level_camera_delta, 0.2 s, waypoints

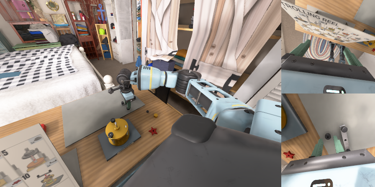R -85 450 436, 0 100 1, -48 -1 88, 35. L -426 165 -32, 0 100 0, 75 0 67, 110. Base. Head -42 39. Camera 503, 0 63 78, 100 0 0

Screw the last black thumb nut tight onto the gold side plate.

R500502500500502500500 L500500500500500500500 B500500500 E498500
